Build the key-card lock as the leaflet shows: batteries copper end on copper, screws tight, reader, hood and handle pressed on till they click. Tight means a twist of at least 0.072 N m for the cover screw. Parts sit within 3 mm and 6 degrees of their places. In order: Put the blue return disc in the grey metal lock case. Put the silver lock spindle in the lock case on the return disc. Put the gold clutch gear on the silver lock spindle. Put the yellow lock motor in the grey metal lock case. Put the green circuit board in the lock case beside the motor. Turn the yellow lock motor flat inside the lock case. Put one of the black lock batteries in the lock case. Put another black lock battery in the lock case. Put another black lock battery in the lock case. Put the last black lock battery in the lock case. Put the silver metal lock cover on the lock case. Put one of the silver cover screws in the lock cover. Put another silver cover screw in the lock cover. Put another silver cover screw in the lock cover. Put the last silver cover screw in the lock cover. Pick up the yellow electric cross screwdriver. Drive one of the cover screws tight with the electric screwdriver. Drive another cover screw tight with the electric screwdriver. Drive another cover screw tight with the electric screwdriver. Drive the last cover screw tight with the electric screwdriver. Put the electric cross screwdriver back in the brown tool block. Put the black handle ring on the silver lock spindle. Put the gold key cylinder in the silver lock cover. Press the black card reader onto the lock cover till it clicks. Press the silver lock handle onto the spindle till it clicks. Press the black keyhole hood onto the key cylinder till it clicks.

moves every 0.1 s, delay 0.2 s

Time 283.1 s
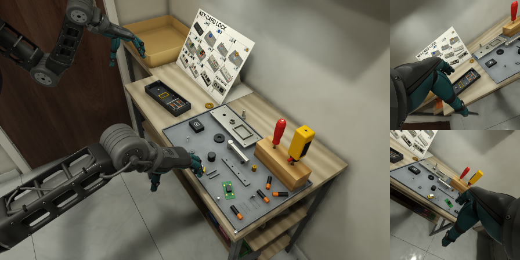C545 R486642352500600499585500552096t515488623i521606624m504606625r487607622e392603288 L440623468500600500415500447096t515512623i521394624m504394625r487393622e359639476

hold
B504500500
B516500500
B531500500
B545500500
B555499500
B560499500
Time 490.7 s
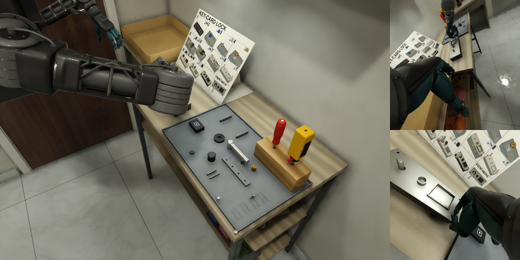C545 R481682470490598484575518564000t518535606i519554607m506544567r490542560e484593380 L393655560500600501416500555096t515512623i521394624m504394625r487393622e303627529

hold
R500500501
hold
R499500500t500501499i500498499
Rt500501500i500499500
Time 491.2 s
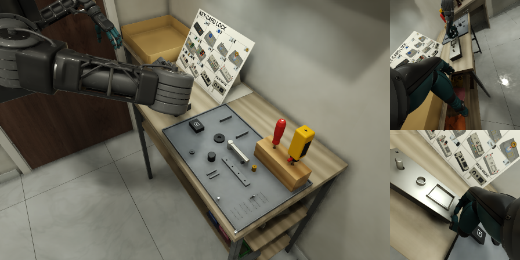C545 R481682470490598484575518564000t518535606i519554607m506544567r490542560e484594380 L393655560500600501416500555096t515512623i521394624m504394625r487393622e303627529

Rt500499500i500501500
Rt500496501i500503500
Rt500494501i499507500
Rt500496500i499509500m500499503r500499503
Ri499507500m500499505r500499505
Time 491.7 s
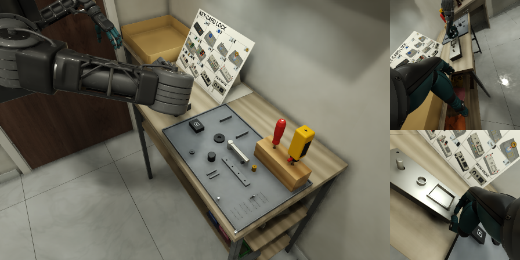C545 R481682470490598484575518564006t518530607i518559607m506544568r490542560e484594380 L393655560500600501416500555096t515512623i521394624m504394625r487393622e303627529

Rm500500505r500499505
hold
Rm500500502
hold
Rr500500501
R500498500
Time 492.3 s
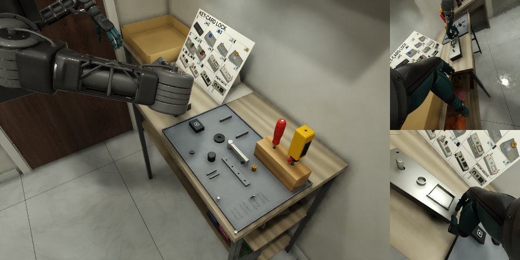C545 R481682470490598484575518564009t518529607i518564608m506543574r490541565e484594380 L393655560500600501416500555096t515512623i521394624m504394625r487393622e303627529

R500488500
R500477500
R500478500e504486496
R500486500
R500494500
hold
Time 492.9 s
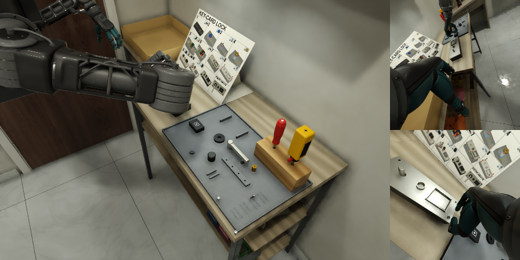C545 R481675470491598484575518564009t518529607i518564608m506543574r490541566e486589379 L393655560500600501416500555096t515512623i521394624m504394625r487393622e303627529

hold
R500500500
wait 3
R507496478500507499500
R515493457500514498500
R519492445500517497500
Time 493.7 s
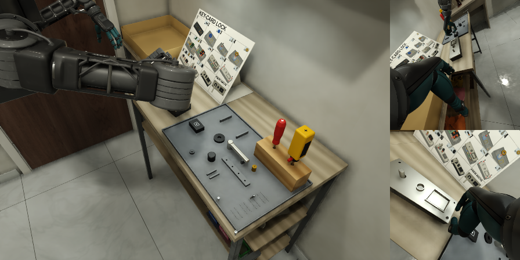C545 R482673468490598484577517561009t518529607i518564608m506543574r490541566e486589376 L393655561500600501416500555096t515512623i521394624m504394625r487393622e303627529

R518492446500518497500e494492455
R517493447500518497500e492489457
R518495447499517497500
R518497446498517497500
R518499447498517497500
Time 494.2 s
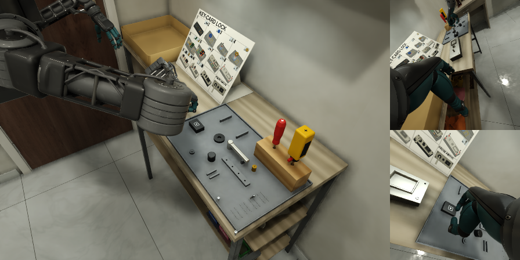C545 R492669439491599487593512534009t518529607i518564608m506543574r490541566e482585352 L393655560500600501416500555096t515512623i521394624m504394625r487393622e303627529

R518500447499517497500
R518501447499517497500e482493466
R518503446498518498500e483492471
R519505447498518498500e482494473
R519506448498517498500e482496476
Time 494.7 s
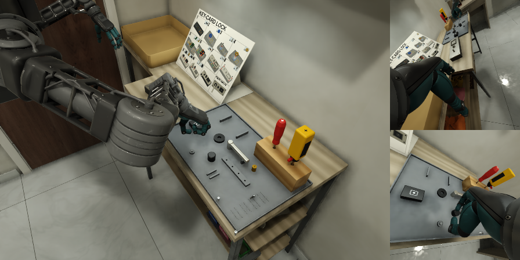C545 R502670408492599488600508499009t518529607i518564608m506543574r490541566e473582333 L393655560500600500416500555096t515512623i521394624m504394625r487393622e303627529

R518508447498517497500e483495479
R518509448497517497500
R518510448497517498500
R518512448497517498500
R517512450498516498500
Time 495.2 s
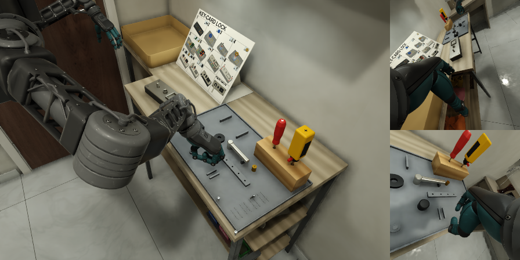C545 R512674380492599486595503468009t518529607i518564608m506543574r490541566e464579322 L393655560500600501416500555096t515512623i521394624m504394625r487393622e303627529

R513510461498512499500
R509507474499508499500
R506504486499505499500
R503502492499503499500
hold
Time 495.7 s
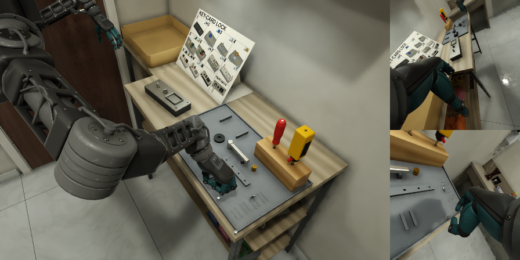C545 R517678364492599485588500453009t518529607i518564608m506543574r490541566e461579318 L393655560500600501416500555096t515512623i521394624m504394625r487393622e303627529

hold
R500500500
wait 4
R501512499
R501524498
R501527499
R500521499499500500500
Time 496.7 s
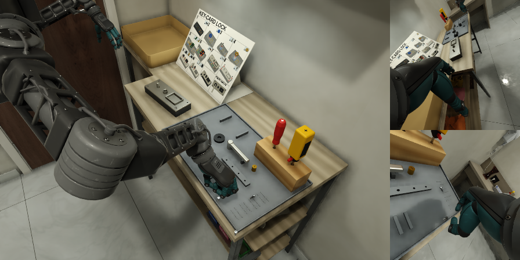C545 R518681363492598485588500452009t518529607i518564608m506543574r490541566e462580320 L393655560500600501416500555096t515512623i521394624m504394625r487393622e303627529

R500513500
R500506500500500500500
hold
hold
Rt500505500i500495500
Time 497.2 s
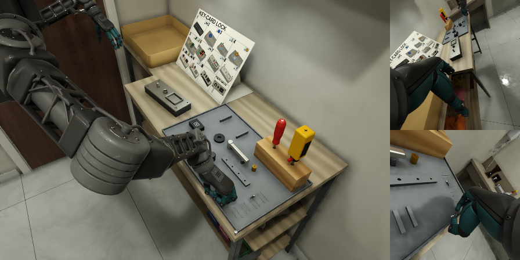C545 R518689363492598484588500452009t518529607i518564608m506543574r490541566e464583323 L393655560500600501416500555096t515512623i521394624m504394625r487393622e303627529

hold
Ri501495500
Rt500502500i501495500
Ri501495500
Rt500502500i500495500
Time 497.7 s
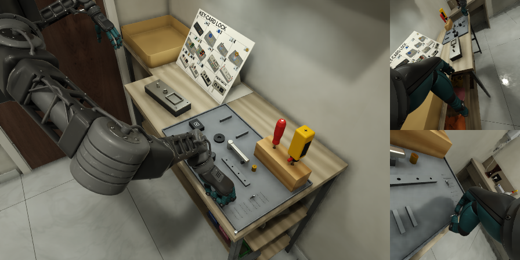C545 R518689363492598484588500452002t518534607i518559608m507543574r490541566e464583323 L393655560500600501416500555096t515512623i521394624m504394625r487393622e303627529

Rt500503500i500495500
Rt500500499i500499499r500500499
Rt501502498i501498498m500500497r500500497
hold
R500499500t500503499i500496499m500500497r500500497
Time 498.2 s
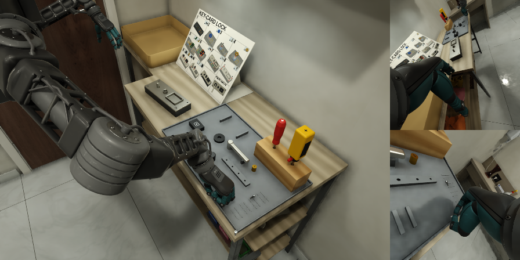C545 R518689363492598484588500452000t517535607i519555608m507543574r490541566e464583322 L393655560500600501416500555096t515512623i521394624m504394625r487393622e303627529

R501495500m500500497r500500497
R500489500m500500497r500500497
R500480500t501505498m500500497r500500497
R500475501i501497498m500500497
R501478500t501505497r500501498
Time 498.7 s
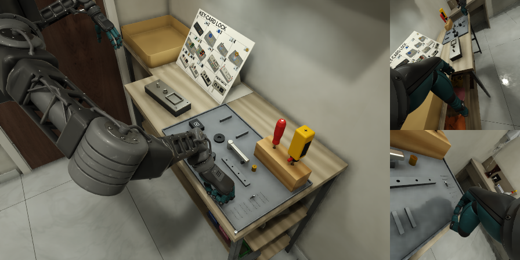C545 R518686363492598484588500452000t517535607i519553608m507543568r490541561e463581321 L393655560500600501416500555096t515512623i521394624m504394625r487393622e303627529

R500487500
R500494500i500497499m500501498r500501499
hold
hold
hold
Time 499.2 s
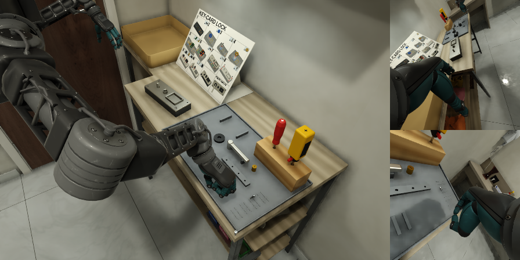C545 R518678363492598484588500452000t517535607i519553607m507544565r490542558e461579318 L393655560500600501416500555096t515512623i521394624m504394625r487393622e303627529

hold
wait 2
R494495520500495500500
R488491541500491500500e512501511
R486489552500488500500e517502517
R487489551500488500500
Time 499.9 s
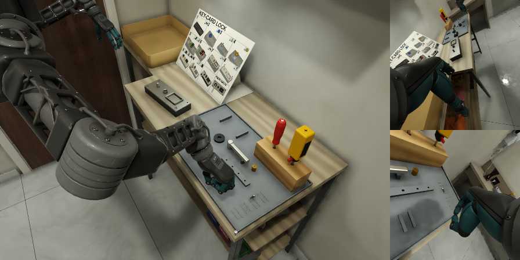C545 R515676371493598484591500458000t517535607i519553607m507544564r490542558e463580320 L393655560500600501416500555096t515512623i521394624m504394625r487393622e303627529

R486491549500488500500
R485492550500489500500
R486493551500488501500
R486494551500488501500
R486495549500488500500e519504532
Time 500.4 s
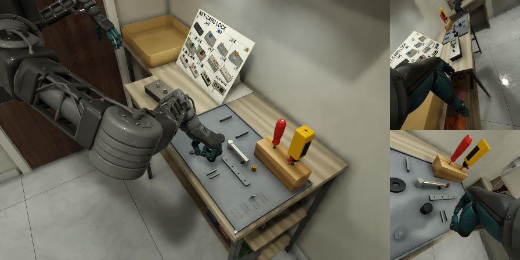C545 R508671401497598482598500480000t517535607i519553607m507544564r490542558e472582332 L393655560500600501416500555096t515512623i521394624m504394625r487393622e303627529

R486496550500488500500
R487497551500488500500
R486500551500488500500
R486500550501488500500e513506539
R486501550501488500500
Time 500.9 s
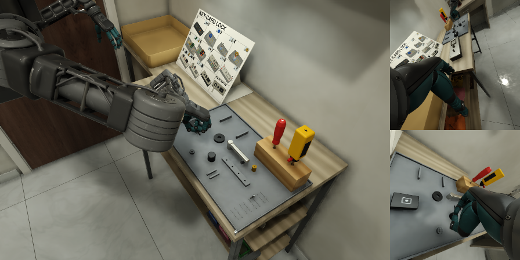C545 R501670425500598482600500500000t517535607i519553607m507544564r490542558e481586350 L393655560500600501416499555096t515512623i521394624m504394625r487393622e303627529

R486502550500488500500
R486504551500488500500
R486505551500488500500e504508542
R486506550500488500500e502506543
R486507550501488500500e499507542
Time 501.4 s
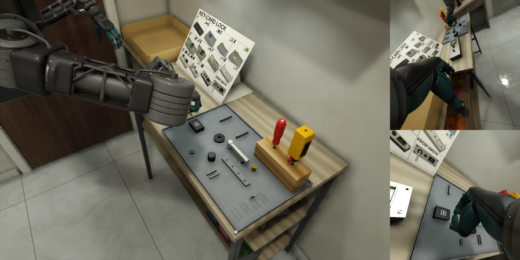C545 R494672452504598482598500522000t517535607i519553607m507544564r490542558e485590371 L393655560500600501416499555096t515512623i521394624m504394625r487393622e303627529

R486508549501488500500t501506497i500498500r500501499e497507540
R487510546500489500500e495507538
R489510539500491500500e493508533
R494510524500494500500t500502499i501497498e495506518
R498509508t500502500i501496498
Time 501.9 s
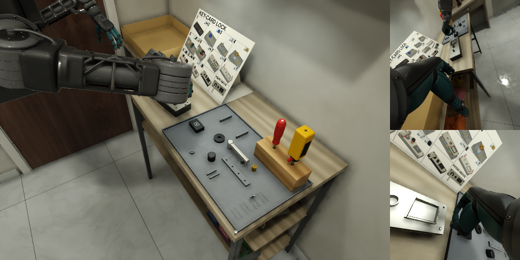C545 R487676476507598483591501541000t518540605i519552608m507544564r490543557e483594392 L393655560500600501416499555096t515512623i521394624m504394625r487393622e303627529

R500506499
R500502499
hold
Rt500503499
hold
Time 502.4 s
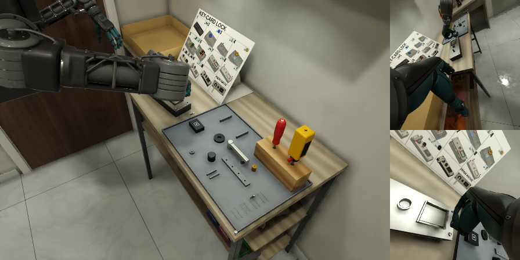C545 R487679478507598483591500543000t518540605i519551608m507544564r490543557e482595394 L393655560500600501416500555096t515512623i521394624m504394625r487393622e303627529

Ri500496498
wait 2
R505499495t500501499i500498498m500500501r500499501
R511497491t500494502i499507500m500500502r500498504
R514499489501498501500t500489501i498516500m500499507r500499505
R513503490502496501500t500488499i498517500m500499505r500499506
R512508490503494502500t500490500r500499505
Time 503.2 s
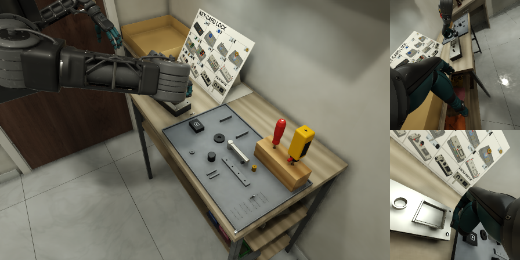C545 R489678476507598483590500543000t517537606i519555607m507544566r490541560e483594390 L393655560500600501416500555096t515512623i521394624m504394625r487393622e303627529

R512512490504492503500m499500505r500499504
R511513490504491503500
R510511491504492502500e501499483
R507507494503494501500e501497488
R505504497502496501500t499499500
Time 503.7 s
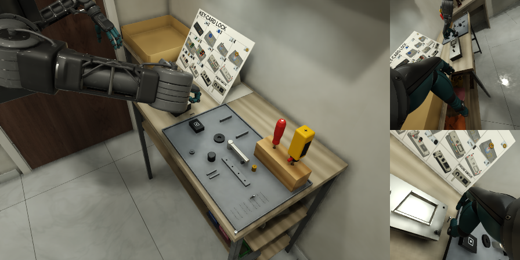C545 R496683471505599490584501554016t518525606i517569607m506543574r490540566e484594380 L393655560500600501416500555096t515512623i521394624m504394625r487393622e303627529

R502502499
hold
hold
hold
hold
hold
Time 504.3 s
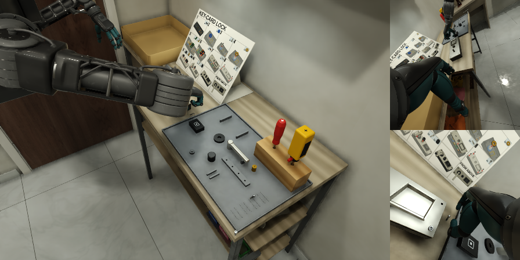C545 R497685470505600493581501558017t517524606i517569607m506543575r490540566e484594378 L393655560500600501416500555096t515512623i521394624m504394625r487393622e303627529

hold
R501507500500506500500
R501514500500511499500
R500517501500513499500
R500516501500511500500
R501514500500507500500
R501512500
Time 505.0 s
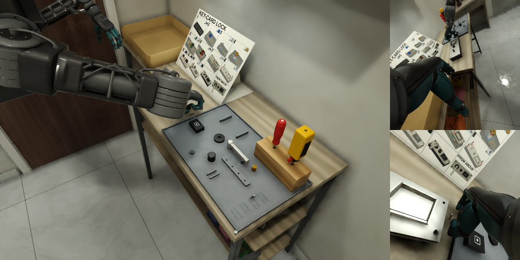C545 R498691470504600492590500544017t517524606i517569607m506543575r490540566e483599382 L393655560500600501416500555096t515512623i521394624m504394625r487393622e303627529

R500509500
R499505500e500500503
R500502500
hold
hold
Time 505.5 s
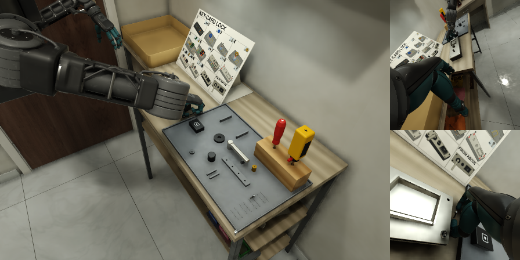C545 R498695470504600492591500542017t517524606i517569607m506543575r490540566e482601384 L393655560500600501416500555096t515512623i521394624m504394625r487393622e303627529

hold
hold
R499501499i499501501
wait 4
R499502499t501505500i501496501
hold
Ri501495500
Rt500502500i500495500
Ri500495500
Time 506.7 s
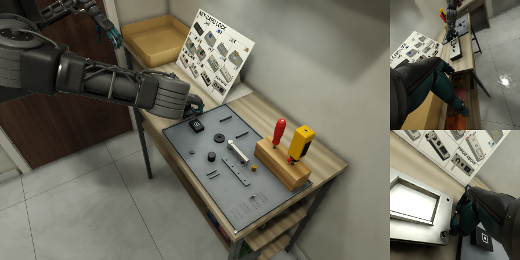C545 R498695470504600492591500542010t518529606i518565607m506543575r490540566e482601384 L394655560500600501416500555096t515512623i521394624m504394625r487393622e303627529

Rt500502500i500496501
Rt500503500i500496501
Rt500499500i500496501
Rt500500499i500499499m500500499r500500499
R498500499t500502498i500498498m500500497r500500497
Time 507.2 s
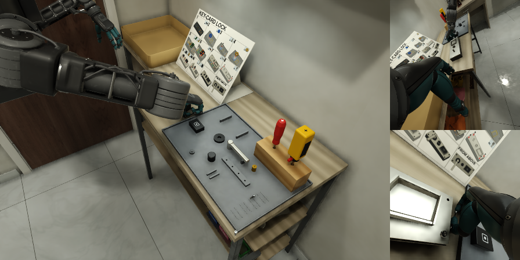C545 R498695470504600492591500542007t517530607i518561608m506543574r490540566e482601384 L394655560500600501416500555096t515512623i521394624m504394625r487393622e303627529

R498499499
R500498500t501503499i501497499m500500497r500500497
R501498501m500500497r500500497
Rm500500497r500500497
Rt499502499m500500497r500501498
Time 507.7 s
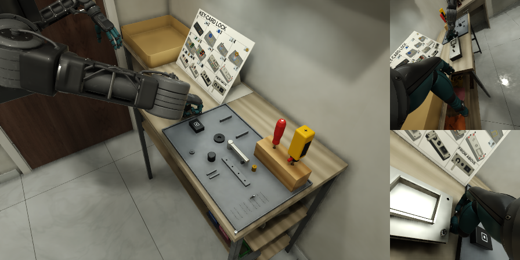C545 R498694470504600492591500542006t518531606i518562608m506543570r490540561e482601384 L393655560500600501416500555096t515512623i521394624m504394625r487393622e303627529

hold
Ri500496498m500501498r500501499
hold
hold
R512498507
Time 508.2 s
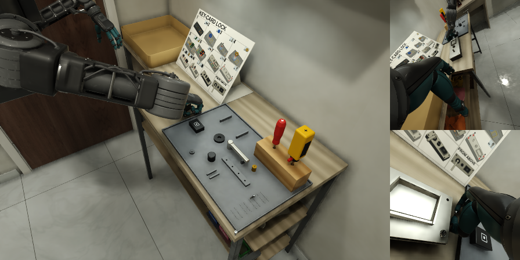C545 R497694470504600492591500542007t518531606i518562608m506544566r490541559e482601384 L393655560500600501416500555096t515512623i521394624m504394625r487393622e303627529

R524497515
R531496520e499497517
R530497519500501500500e499496520
R526497517500503500500
R520497516501506499500
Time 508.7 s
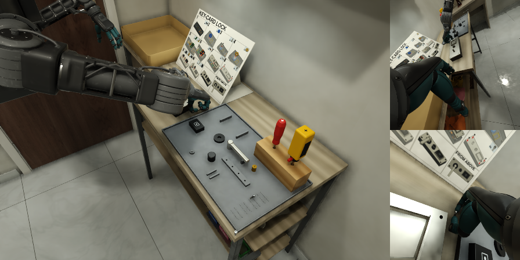C545 R510693478503600491591501541007t518531607i518562608m506544566r490541559e481600390 L393655560500600501416500555096t515512623i521394624m504394625r487393622e303627529

R509498514501511499500
R500500512500516499500
R495500512500519500500
R494500511500520500500
R494500510500520499500e487505527
